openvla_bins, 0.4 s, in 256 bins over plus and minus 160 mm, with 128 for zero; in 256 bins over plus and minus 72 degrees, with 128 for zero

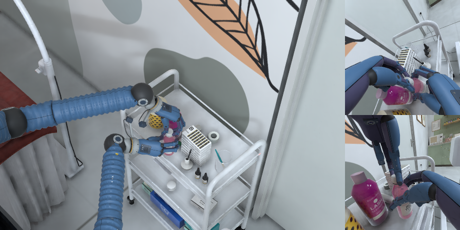R -19 98 2232, 56 -18 81, 80 36 -47, 49, tips 17 13 146, 24 76 143, 7 77 143, -9 36 58. L -13 65 2173, 0 61 80, -100 0 0, 25, tips 18 -19 145, 24 -59 143, 5 -59 142, -9 -36 57. Camera 2623, 1 -61 -79

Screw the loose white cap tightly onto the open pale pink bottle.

128 128 128 128 128 128 75 127 127 128 128 128 128 128 128 128 128 128 128 128 128 128 127 141 146 21 127 128 128 128 128 128 128 127 128 128 128 128
